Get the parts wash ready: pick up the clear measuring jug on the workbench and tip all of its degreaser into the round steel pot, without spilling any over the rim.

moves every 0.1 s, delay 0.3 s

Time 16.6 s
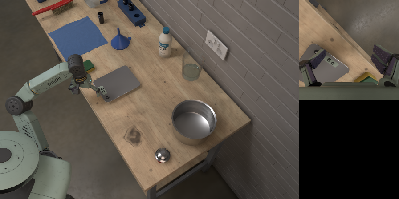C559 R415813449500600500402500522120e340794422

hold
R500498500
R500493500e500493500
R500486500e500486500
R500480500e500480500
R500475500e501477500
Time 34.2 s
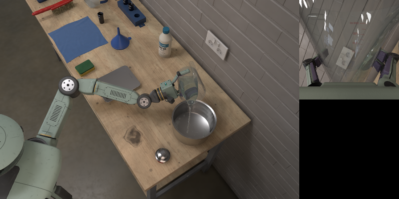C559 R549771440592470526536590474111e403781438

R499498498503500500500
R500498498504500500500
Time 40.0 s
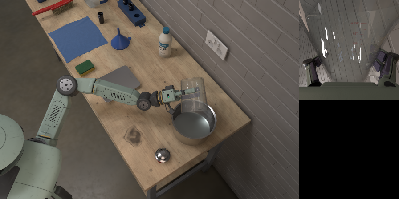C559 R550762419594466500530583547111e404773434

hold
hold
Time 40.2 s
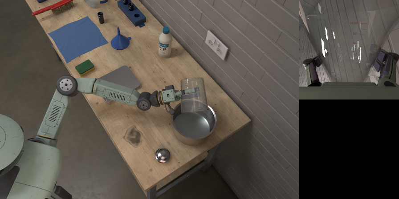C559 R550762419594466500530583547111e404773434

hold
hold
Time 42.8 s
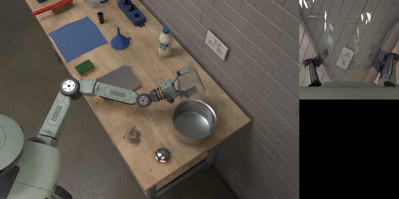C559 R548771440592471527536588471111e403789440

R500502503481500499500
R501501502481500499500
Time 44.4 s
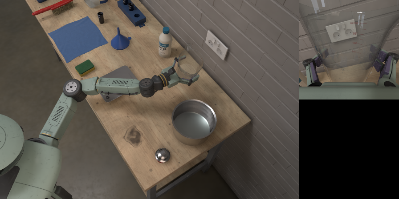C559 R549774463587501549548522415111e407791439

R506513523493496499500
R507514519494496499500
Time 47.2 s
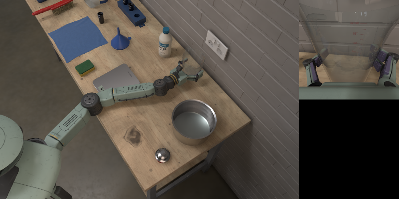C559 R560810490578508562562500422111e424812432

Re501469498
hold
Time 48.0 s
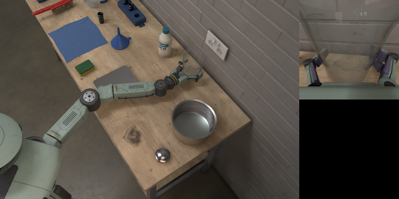C559 R560811490578509562563500422111e424802432

hold
hold
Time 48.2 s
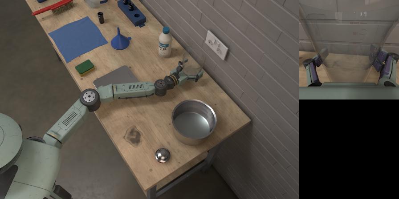C559 R560811491578509562563500422111e424802432

hold
hold
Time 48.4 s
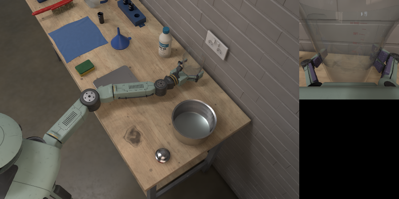C559 R560811491578509562563500422118e424802432

R499500499
R496500497
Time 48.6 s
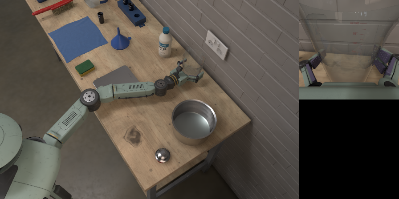C559 R560811491578509562563500422120e424802432

R492500494
R486500489
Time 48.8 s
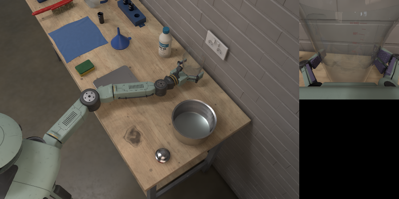C559 R560811491578509562563500422120e424802432

R480499485
R476498481
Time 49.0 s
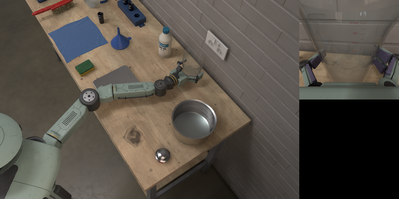C559 R560811490578509562563500422120e423802433

R474497479
R471495477
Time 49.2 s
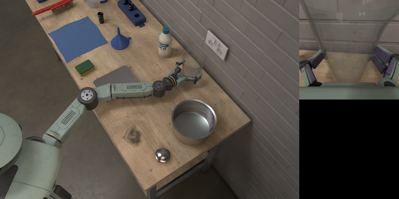C559 R557811488578509562563500422120e420802435

R470492476
R472489477
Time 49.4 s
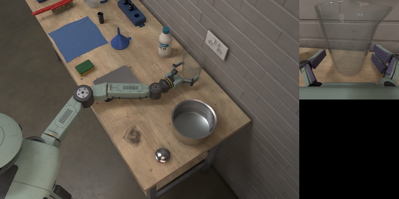C559 R552811484578509562563500422120e414801438

R475488479
R477485481
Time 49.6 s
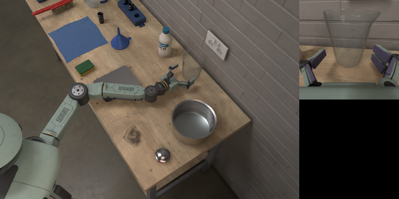C559 R546810480578508562563500422120e408800441

R479482482
R483481486
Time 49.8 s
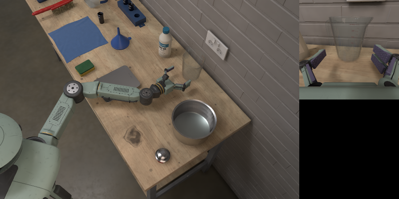C559 R540808475578508562562500422120e402799443

R486482490
R490486493
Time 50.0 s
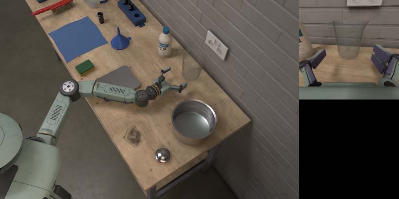C559 R535805471578508562562500422120e398797444

R494491496
R498495498
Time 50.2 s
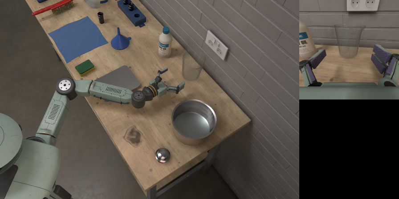C559 R532801467578508562562500422120e395794445

hold
R500500500
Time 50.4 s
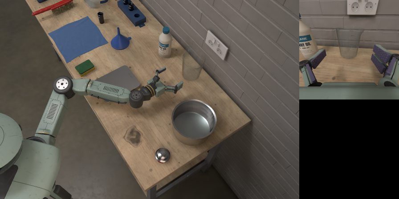C559 R529798466578509562562500422120e393792445

hold
hold
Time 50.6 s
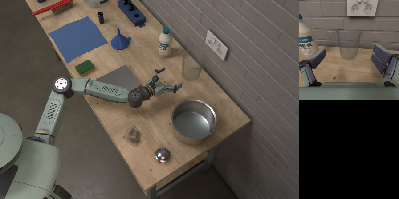C559 R529797465578509562563500422120e392791445

hold
hold
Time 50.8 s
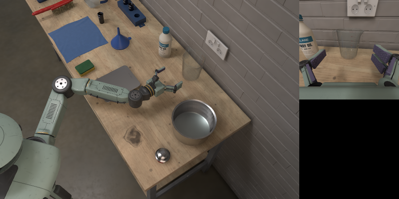C559 R529797465578509562563500422120e392791445

hold
hold
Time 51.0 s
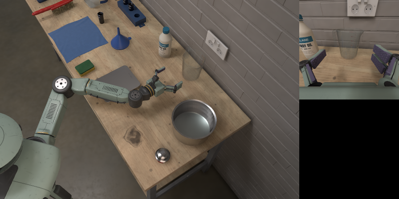C559 R529797465578509562563500422120e392791445

hold
hold
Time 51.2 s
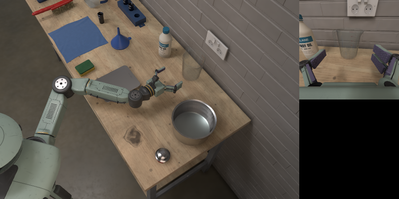C559 R529797465578509562563500422120e392791445

hold
hold
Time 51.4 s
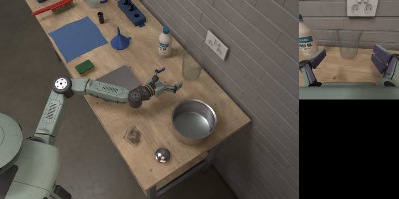C559 R529797465578509562563500422120e392791445

hold
hold
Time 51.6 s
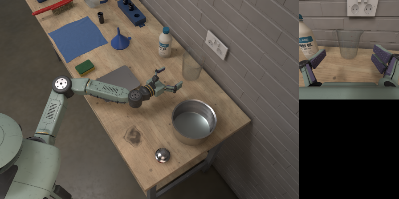C559 R529797465578509562563500422120e392791445

hold
hold
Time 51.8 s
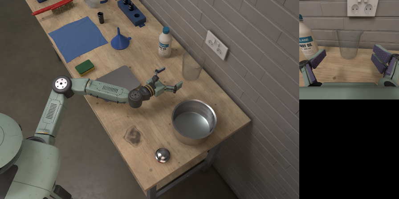C559 R529797465578509562563500422120e392791445

hold
hold
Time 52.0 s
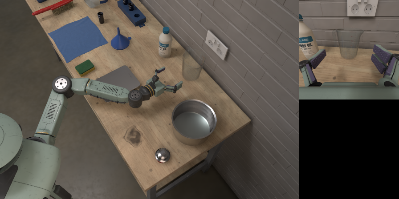C559 R529797465578509562563500422120e392791445

done
